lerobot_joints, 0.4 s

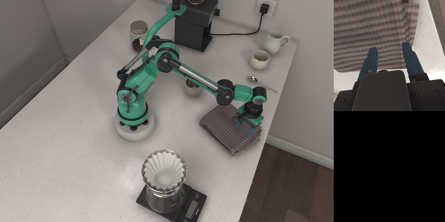R joints -17 39 122 0 90 -51, 378 116 76, 0 0 -100, 93 -38 -1, 37. Camera 366 -446 841, -27 53 -80, 89 46 0
{"j1.pos": -16.9, "j2.pos": 38.8, "j3.pos": 121.6, "j4.pos": 0.3, "j5.pos": 90.1, "j6.pos": -50.9, "grip.pos": 49}

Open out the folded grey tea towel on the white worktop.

{"j1.pos": -16.9, "j2.pos": 41.9, "j3.pos": 125.8, "j4.pos": 0.3, "j5.pos": 90.1, "j6.pos": -50.8, "grip.pos": 49}
